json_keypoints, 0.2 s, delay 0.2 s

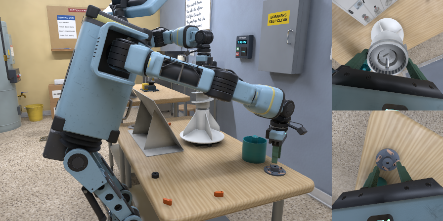R 618 -382 62, 0 0 -100, -81 -58 0, 48. L 510 45 337, 0 0 -100, 70 71 0, 103. Base. Camera -125 -1123 494, 34 91 -24, 94 -35 -1
{"right": {"points": [618.3, -382.4, 181.9, 645.9, -362.4, 61.8, 590.3, -402.3, 61.9]}, "left": {"points": [509.8, 45.2, 456.6, 553.3, 88.9, 336.8, 466.9, 2.0, 336.4]}, "base": [0.0, 0.0, 0.000]}

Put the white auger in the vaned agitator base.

{"right": {"points": [618.1, -382.5, 182.0, 645.8, -362.5, 62.0, 590.2, -402.4, 62.0]}, "left": {"points": [510.0, 45.2, 453.2, 549.9, 85.4, 333.3, 470.6, 5.5, 333.0]}, "base": [-0.1, 0.0, 0.000]}
